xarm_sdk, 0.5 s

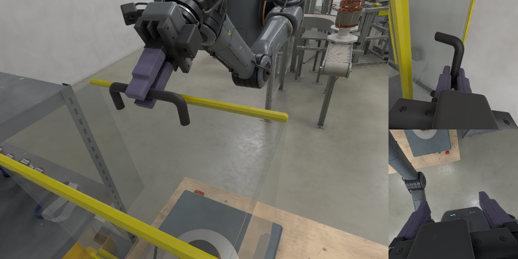R 392 6 1809, 0 0 -100, 0 -100 0, 94. L 802 195 1628, 86 0 -50, 50 -1 86, 14. Base. Camera 1025 413 1784, -68 -43 -60, -47 88 -10
right.set_servo_cartesian([391.8, 5.5, 1808.6, -180.0, 0.0, 0.0])
right.set_gripper_position(850)
left.set_servo_cartesian([802.4, 195.4, 1628.4, 120.1, -0.4, 89.8])
left.set_gripper_position(124)
base.move(0.0, 0.0, 0.0)

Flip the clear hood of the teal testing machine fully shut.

right.set_servo_cartesian([392.0, 5.6, 1808.7, -180.0, 0.0, 0.0])
left.set_servo_cartesian([771.6, 197.1, 1618.9, 115.4, 0.1, 90.0])
left.set_gripper_position(0)
